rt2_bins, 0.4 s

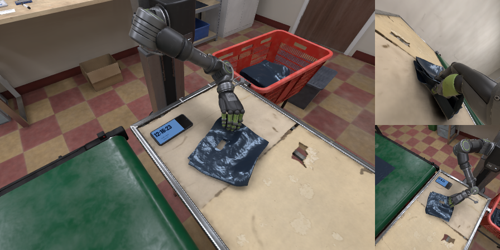R 575 -110 35, 36 -24 -90, 82 -38 43, 4, tips 15 40 113, 26 60 112, 3 60 115, -11 57 112, -28 54 98. Camera 791 -499 547, -50 38 -78, 61 79 -1

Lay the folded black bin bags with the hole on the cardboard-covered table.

0 121 131 136 128 128 128 36 126 75 138 129 166 131 129 159 129 128 153 128 128 149 126
